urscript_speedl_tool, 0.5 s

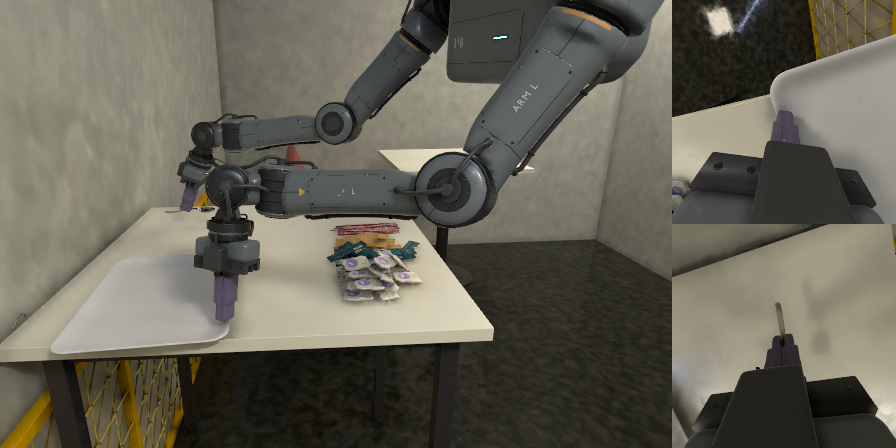R -414 347 1232, -37 93 1, 2 0 100, 5. L -186 376 685, -7 98 -20, -94 0 33, 0. Base. Camera 407, 0 31 95, 100 0 0

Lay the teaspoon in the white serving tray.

speedl(in_tool([-0.028, -0.211, -0.039, 0.13, 0.01, -0.34]), a=5) # right
rq_move(254) # right
speedl(in_tool([0.000, 0.000, 0.000, 0.00, 0.00, 0.00]), a=5) # left
rq_move(255) # left
set_base([0.000, 0.000, 0.000])
